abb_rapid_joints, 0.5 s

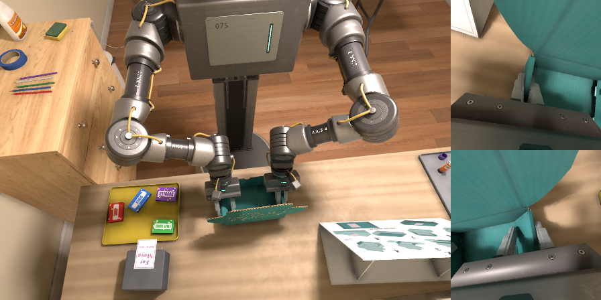R joints 82 14 -114 108 -66 -49 -1, 532 -97 887, 56 5 -83, 5 -100 -2, 39. L joints 86 7 -123 107 -67 -45 14, 518 98 876, 54 2 -84, 3 -100 0, 9. Torso joints 806. Base. Camera 793 -97 1775, -49 2 -87, 9 100 -3
T_ROB_R: MoveAbsJ [82.0,14.0,-113.5,107.9,-66.0,-49.1,-1.0], vmax, fine, tool0;
T_ROB_R: g_MoveTo 38.8;
T_ROB_L: MoveAbsJ [86.1,6.8,-122.6,107.5,-66.9,-45.3,14.1], vmax, fine, tool0;
T_ROB_L: g_MoveTo 9.0;
Set_torso [806.2];
Set_base [0.0,0.0,0.0];

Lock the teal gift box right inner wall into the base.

T_ROB_R: MoveAbsJ [83.4,8.0,-120.0,104.0,-71.4,-47.3,5.1], vmax, fine, tool0;
T_ROB_R: g_MoveTo 17.6;
T_ROB_L: MoveAbsJ [85.9,6.7,-122.6,107.2,-66.6,-45.3,13.7], vmax, fine, tool0;
T_ROB_L: g_MoveTo 0.0;
Set_torso [807.5];
